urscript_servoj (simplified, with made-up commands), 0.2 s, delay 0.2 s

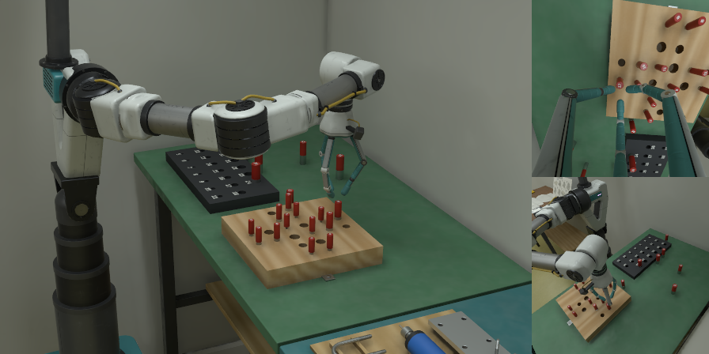R joints 105 64 -96 88 -85 95 49, 542 -363 974, -1 0 -100, -91 42 1, 24, tips 0 -18 199, 16 10 199, -16 9 199. Torso joints 314. Base. Camera -356 -1986 1819, 37 84 -40, 91 -41 0
servoj([1.8315, 1.1134, -1.6722, 1.5411, -1.4909, 1.6621, 0.8630])
rq_move(220)
set_thumb([0.000, -0.018, 0.199])
set_index([0.016, 0.010, 0.199])
set_middle([-0.016, 0.009, 0.199])
set_torso([0.314])
set_base([0.000, 0.000, 0.0000])

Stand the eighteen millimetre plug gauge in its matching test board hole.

servoj([1.8146, 1.0386, -1.6395, 1.7432, -1.4713, 1.6445, 1.1421])
rq_move(219)
set_thumb([0.000, -0.019, 0.199])
set_index([0.017, 0.010, 0.199])
